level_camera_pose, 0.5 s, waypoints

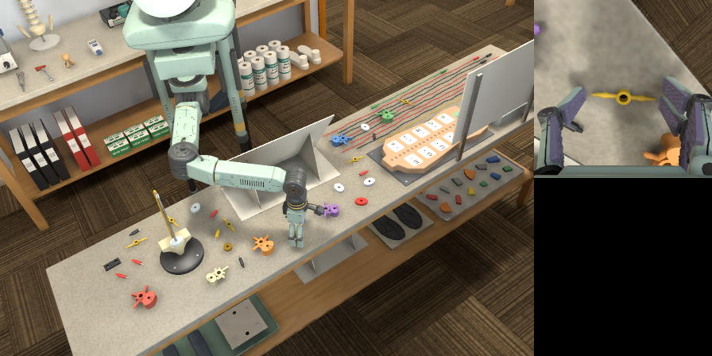R -27 1262 973, 0 100 0, -26 0 -96, 93. Base. Camera 2039, -8 71 70, 99 11 0
R493815493500600500474500404093 B500500500

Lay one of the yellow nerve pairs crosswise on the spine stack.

R493816493500600500474500404080
